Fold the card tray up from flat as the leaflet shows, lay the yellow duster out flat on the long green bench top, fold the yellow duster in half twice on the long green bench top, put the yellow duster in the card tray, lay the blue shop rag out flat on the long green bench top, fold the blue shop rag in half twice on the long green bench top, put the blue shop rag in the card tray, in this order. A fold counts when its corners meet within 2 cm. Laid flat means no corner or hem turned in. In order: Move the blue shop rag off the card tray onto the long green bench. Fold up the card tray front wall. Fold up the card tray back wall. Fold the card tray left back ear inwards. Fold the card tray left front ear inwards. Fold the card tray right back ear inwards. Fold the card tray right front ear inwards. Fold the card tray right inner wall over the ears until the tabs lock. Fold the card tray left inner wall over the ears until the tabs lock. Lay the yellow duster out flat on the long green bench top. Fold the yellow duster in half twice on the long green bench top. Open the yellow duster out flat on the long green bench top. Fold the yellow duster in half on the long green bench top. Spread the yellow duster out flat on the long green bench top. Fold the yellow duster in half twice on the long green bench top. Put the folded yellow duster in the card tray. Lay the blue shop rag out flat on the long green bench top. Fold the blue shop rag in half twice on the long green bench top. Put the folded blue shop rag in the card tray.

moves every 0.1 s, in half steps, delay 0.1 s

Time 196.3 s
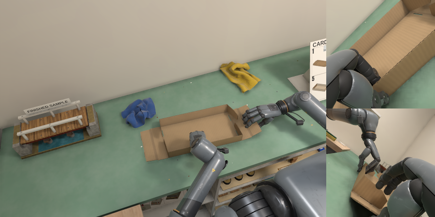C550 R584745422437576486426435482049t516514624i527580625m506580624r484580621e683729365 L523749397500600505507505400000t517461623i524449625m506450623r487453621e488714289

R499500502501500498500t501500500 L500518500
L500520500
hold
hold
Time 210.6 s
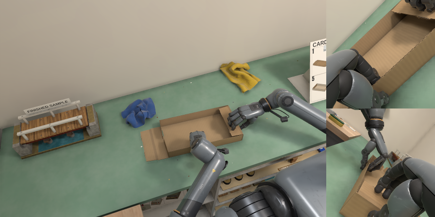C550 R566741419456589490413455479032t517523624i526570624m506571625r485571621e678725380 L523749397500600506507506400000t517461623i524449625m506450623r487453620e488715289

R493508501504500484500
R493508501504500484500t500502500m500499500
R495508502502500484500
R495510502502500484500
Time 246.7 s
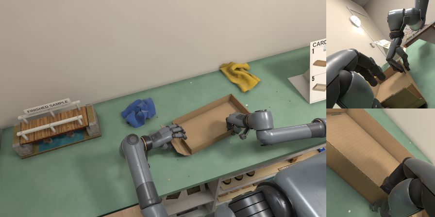C550 R562749417499600501443499582000t517539623i524551625m506550623r487548620e666716398 L499734398557577529431564466050t516487624i527420625m506420624r484420621e489717299

L515486511
L515488511t501498499
L516490513
L518490514
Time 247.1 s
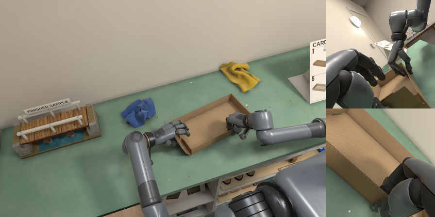C550 R562749417499600501443499582000t517539623i524551625m506550623r487549620e666716398 L502731400557577529431564466050t516487624i527420625m506420624r484420621e489717300

L519490512
L519492512
L519494512
L516496513
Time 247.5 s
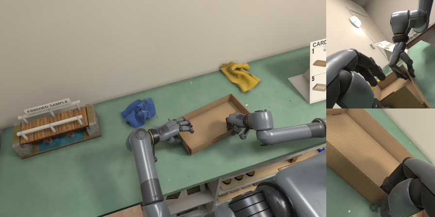C550 R562749417499600501443499582000t517539623i524551625m506550623r487549620e666716398 L507728402557577529431564466050t517486624i527420625m506420624r484420621e489718300

L514498512
L513500510
L510500508
Lt500499500
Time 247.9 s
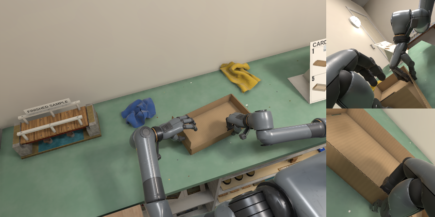C550 R562749417499600501443499582000t517539623i524551625m506550623r487549620e666716398 L510727404557577529431564466050t517486623i527420625m506420624r484420621e490718301

hold
hold
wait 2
L498504506
Lt499499500
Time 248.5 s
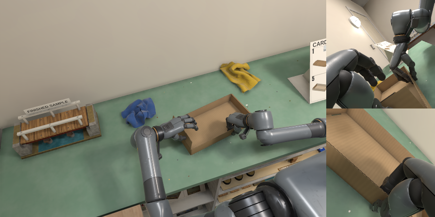C550 R562749417499600501443499582000t517539623i524551625m506550623r487549620e666716398 L511727404557577529431564466050t517486624i527420625m506420624r484420621e490718302

hold
hold
L493504501
L484506496
L475508492
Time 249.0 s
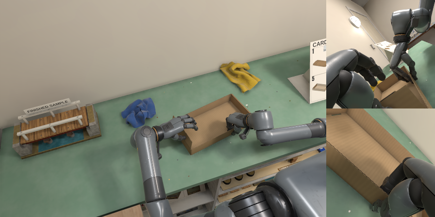C550 R562749417499600501443499582000t517539623i524551625m506550623r487549620e666716398 L510728404557577529431564466049t516486623i527420625m506420624r484420621e490718302

L470512490t500501500
L470516488
L472520489
L470520490t501500500
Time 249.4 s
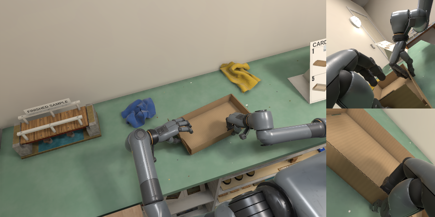C550 R562749417499600501443499582000t517539623i524551625m506550623r487549620e666716398 L505730401557577529431564466050t516486623i527420625m506420624r484420621e489718301

L470518488e495492496
L470512488
L469510487
L469508487
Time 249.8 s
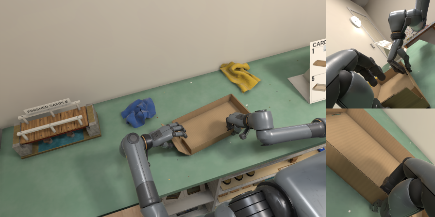C550 R562749417499600501443499582000t517539623i524551625m506550623r487549620e666716398 L498733398557577529431564466050t517486623i527420625m506420624r484420621e489717299

L469506487
L470506490
L473506491
L479506493
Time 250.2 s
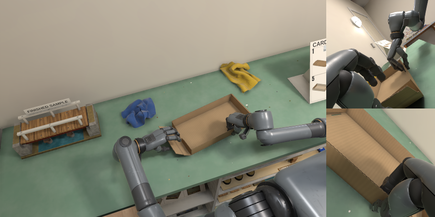C550 R562749417499600501443499582000t517539623i524551625m506550623r487549620e666716398 L492734395557577529431564466050t517486623i527420625m506420624r484420621e488716299

L484506496
hold
L497502503
hold
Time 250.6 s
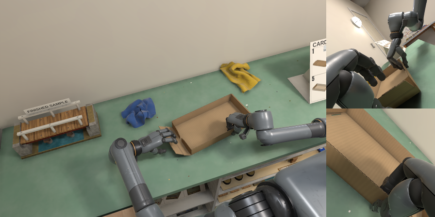C550 R562749417499600501443499582000t517539623i524551625m506550623r487549620e666716398 L489735393557577529431564466050t517486623i527420625m506420624r484420621e488715299

hold
L494500500497500501500t500497500i500503500m500503500r500503500
L488498497496500505500t500495500i500505500m500505500r500505500
L481496494496500509500r500506500
L477496493495500513500t500496500i500505500m500505500r501506500
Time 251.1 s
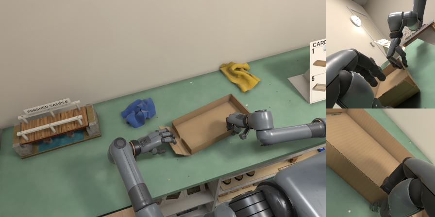C550 R562749417499600501443499582000t517539623i524551625m506550623r487549620e666716398 L487734393556578528430562465045t517484624i526423625m506422624r485422621e487714299

L480502492494500510500t500496500i500505500m500505500r500505500
L482510492494500508500
L484518496t500496500m500503500
L488524497t500493499i500505499
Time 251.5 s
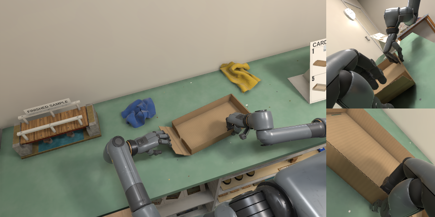C550 R562749417499600501443499582000t517539623i524551625m506550623r487549620e666716398 L483735390549583525425555463035t517480624i526428625m506428624r485429621e485712298

L492526499t500499500i500501500
L494524500t500495499i500503499m500502499
L493520501t500502500i500498500m500500501
L495514502m500499500
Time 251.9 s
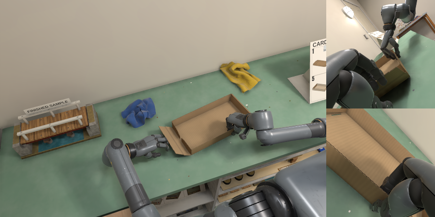C550 R562749417499600501443499582000t517539623i524551625m506550623r487549620e666716398 L481739389549584525425555463029t517476623i526431624m506430624r485429621e486713298

hold
hold
hold
L502504505499500502500
L508508508
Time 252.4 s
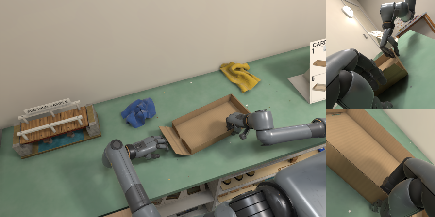C550 R562749417499600501443499582000t517539623i524551625m506550623r487549620e666716398 L481741389549584525425555463031t517477623i526430624m506429624r485429621e486713299

L516510509e499500497
L520510510
L520508510
L519508512499500502500
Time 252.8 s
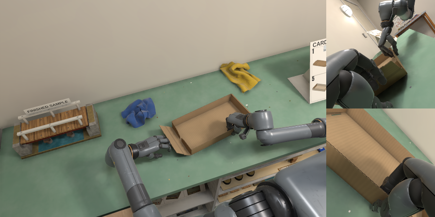C550 R562749417499600501443499582000t517539623i524551625m506550623r487549620e666716398 L484742390548584524424554463031t517477623i526430624m506429624r485429621e486713298

L517498511m500501500
L515490511m500501501
L515486511
L515486511
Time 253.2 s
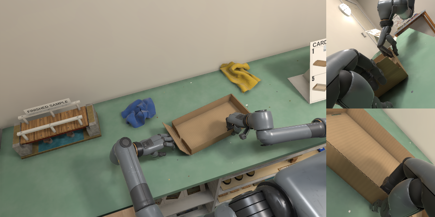C550 R562749417499600501443499582000t517539623i524551625m506550623r487549620e666716398 L488742392547585524424553463031t517477623i526430624m506430624r485429621e487714298

L515486511m500499500
L517486511
L516488513
L518490514
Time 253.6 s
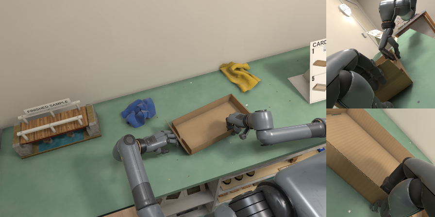C550 R562749417499600501443499582000t517539623i524551625m506550623r487549620e666716398 L491738394547585524424553463031t517477623i526430624m506430625r485429621e487714298

L519492512m500499499
L519492512
L519496512
L520496515
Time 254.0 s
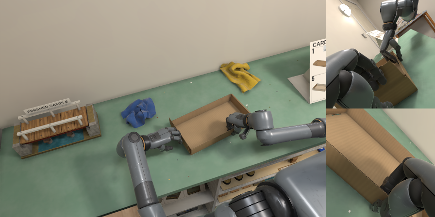C550 R562749417499600501443499582000t517539623i524551625m506550623r487549620e666716398 L495736396547585524424553463031t517477623i526430624m506430624r485429621e487714298

L520496515m500499501
L520496515
L521500513
L521502513
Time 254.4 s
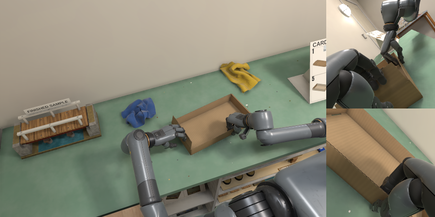C550 R562749417499600501443499582000t517539623i524551625m506550623r487549620e666716398 L500735398547585524424553463031t517477623i526430624m506429624r485429621e487715299

L521506513
L520510515
L517516511
L515520511
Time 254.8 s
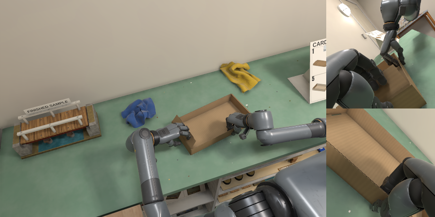C550 R562749417499600501443499582000t517539623i524551625m506550623r487549620e666716398 L504736401547585524424553463030t517477623i526431624m506430624r485429621e488716300

R502522501 L511522509i500498501
L510522508
L506518507m500499501
L504514506
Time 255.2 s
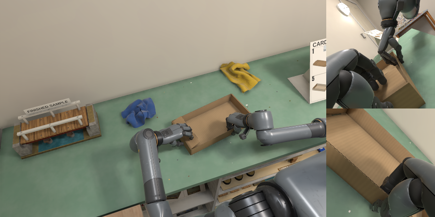C550 R562749417499600501443499582000t517539623i524551625m506550623r487549620e666716398 L507739402547585524424553463031t517477623i526429625m506430624r485429621e490718301

hold
Li500501500
hold
hold
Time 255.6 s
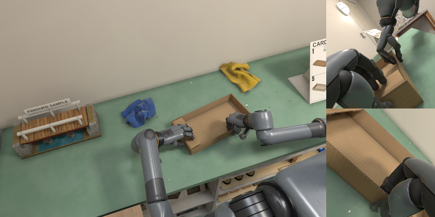C550 R562749417499600501443499582000t517539623i524551625m506550623r487549620e666716398 L508741402547585524424553463031t517477623i526429625m506429625r485429621e490718301

L500504504497500503500i500502500m500501500r500502500
L502504505495500507500t500494499i500505499m500503499
L502506505494500510500t501485497i499509497m500505498
L502508505492500514500t501485497i499509498m500505499r500503500
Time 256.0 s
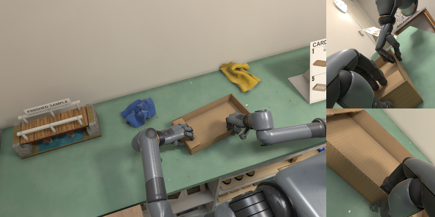C550 R562749417499600501443499582000t517539623i524551625m506550623r487549620e666716398 L508741403545587523422550462027t517474623i525432625m506430624r485431621e490718301

L502506505491500516500t501493499i500505499m500503500r500505500e485484500
L506504507493500517500t500500501i500500501m500500501r501506500
L506506507493500517500
L506508507491500516500
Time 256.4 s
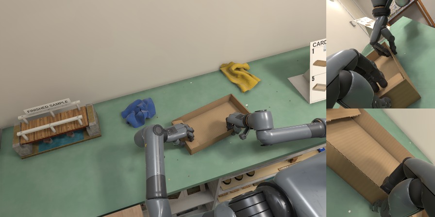C550 R562749417499600501443499582000t517539623i524551625m506550623r487549620e666716398 L508742403534592518417538459019t517470623i525436624m506433624r486436621e487715301

L504510506492500514500t500497500i500502500m500502500r500503500
L504510506492500514500t500498500i500501500
L504510506491500516500t500499500m500501500
L505512504491500516500i500499500r500502499
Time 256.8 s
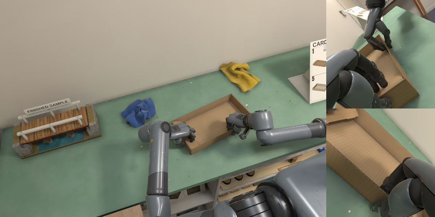C550 R562749417499600501443499582000t517539623i524552625m506551623r487549620e666716398 L509742403523596512413526457019t517471623i525436624m506435624r486439621e485713303

L505512504491500516500t500500499
L504514506489500515500
L502512505490500513500t501500500r500499500
L502510505493500512500
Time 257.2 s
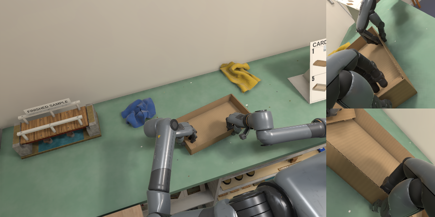C550 R562749417499600501443499582000t517539623i524552625m506551623r487549620e666716398 L509744403512599506411513456022t517473623i525435624m506434624r486440621e484710305

L503510503494500508500
L501508503495500507500t500499500
hold
hold
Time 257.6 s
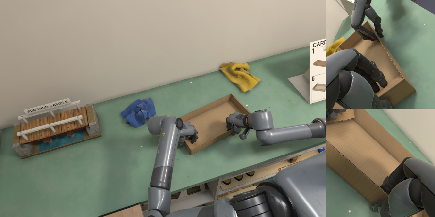C550 R562749417499600501443499582000t517539623i524552625m506551623r487549620e666716398 L510745403505600503410506456023t517474624i525435624m506434624r486438621e483709307

L497508501t500497499
Lt500493499i500503500m500501500
L496510500
Lr500501500
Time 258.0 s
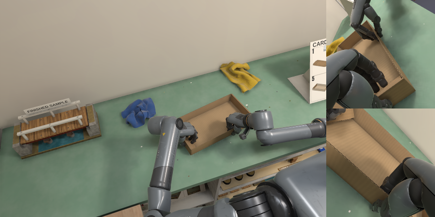C550 R562749417499600501443499582000t517539623i524552625m506551623r487549620e666716398 L509745403505600503410506456021t517472623i525436624m506435624r486438621e483709307

L496508500t500494499i500504499m500502500
L497508501t501493499i500505499m500503500r500502500
L497508501t501492498m500503499
Lt501492498i500506499m500503499r500502499
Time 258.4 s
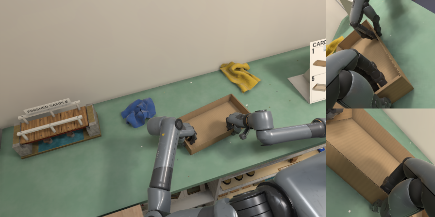C550 R562749417499600501443499582000t517539623i524552625m506551623r487549620e666716398 L509746403505600503410506456016t517469623i525438624m506437624r486439621e483709306

Lt501493498i500504499r500501500
Lt501497499i500503499m500501500
Lt500498500i500501499
Lt500500501m500499501
